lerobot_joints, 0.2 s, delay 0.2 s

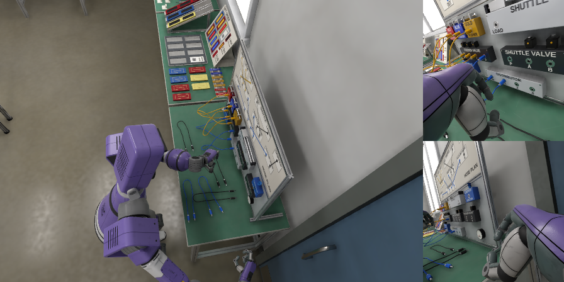R joints 59 47 -80 38 1 76 102, 475 -264 120, -10 86 -50, 80 37 47, 12, tips 18 28 106, 18 66 108, 6 43 74, -10 40 66. L joints 20 27 -25 122 -18 -96 86, 448 244 147, 37 -2 -93, -53 -82 -20, 10, tips 17 -29 106, 18 -65 108, 6 -43 74, -10 -40 66. Torso joints 525. Base. Camera 167 -446 1576, 17 50 -85, 98 -19 8
{"right_j1.pos": 58.8, "right_j2.pos": 46.6, "right_j3.pos": -79.5, "right_j4.pos": 37.6, "right_j5.pos": 0.9, "right_j6.pos": 76.1, "right_j7.pos": 102.5, "right_grip.pos": 12, "right_thumb_x.pos": 17.6, "right_thumb_y.pos": 28.0, "right_thumb_z.pos": 106.1, "right_index_x.pos": 17.7, "right_index_y.pos": 66.2, "right_index_z.pos": 107.8, "right_middle_x.pos": 6.5, "right_middle_y.pos": 43.3, "right_middle_z.pos": 73.8, "right_ring_x.pos": -10.0, "right_ring_y.pos": 39.9, "right_ring_z.pos": 66.1, "left_j1.pos": 19.7, "left_j2.pos": 27.2, "left_j3.pos": -24.7, "left_j4.pos": 122.3, "left_j5.pos": -18.1, "left_j6.pos": -95.8, "left_j7.pos": 85.6, "left_grip.pos": 11, "left_thumb_x.pos": 17.3, "left_thumb_y.pos": -29.0, "left_thumb_z.pos": 106.3, "left_index_x.pos": 17.8, "left_index_y.pos": -65.3, "left_index_z.pos": 107.7, "left_middle_x.pos": 6.5, "left_middle_y.pos": -43.3, "left_middle_z.pos": 74.4, "left_ring_x.pos": -9.9, "left_ring_y.pos": -40.1, "left_ring_z.pos": 66.0, "t1.pos": 524.6, "forward.pos": 0.0, "left.pos": 0.0, "turn_left.pos": 0.0}

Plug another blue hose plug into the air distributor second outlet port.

{"right_j1.pos": 58.8, "right_j2.pos": 46.7, "right_j3.pos": -79.5, "right_j4.pos": 37.7, "right_j5.pos": 0.9, "right_j6.pos": 76.1, "right_j7.pos": 102.5, "right_grip.pos": 12, "right_thumb_x.pos": 17.6, "right_thumb_y.pos": 27.9, "right_thumb_z.pos": 106.1, "right_index_x.pos": 17.7, "right_index_y.pos": 66.2, "right_index_z.pos": 107.8, "right_middle_x.pos": 6.5, "right_middle_y.pos": 43.2, "right_middle_z.pos": 73.2, "right_ring_x.pos": -10.0, "right_ring_y.pos": 39.8, "right_ring_z.pos": 65.5, "left_j1.pos": 18.9, "left_j2.pos": 25.4, "left_j3.pos": -33.0, "left_j4.pos": 124.7, "left_j5.pos": -14.8, "left_j6.pos": -92.7, "left_j7.pos": 81.3, "left_grip.pos": 12, "left_thumb_x.pos": 17.4, "left_thumb_y.pos": -28.8, "left_thumb_z.pos": 106.3, "left_index_x.pos": 17.5, "left_index_y.pos": -64.7, "left_index_z.pos": 108.0, "left_middle_x.pos": 6.5, "left_middle_y.pos": -43.5, "left_middle_z.pos": 73.8, "left_ring_x.pos": -10.4, "left_ring_y.pos": -40.3, "left_ring_z.pos": 65.6, "t1.pos": 524.6, "forward.pos": 0.0, "left.pos": 0.0, "turn_left.pos": 0.0}
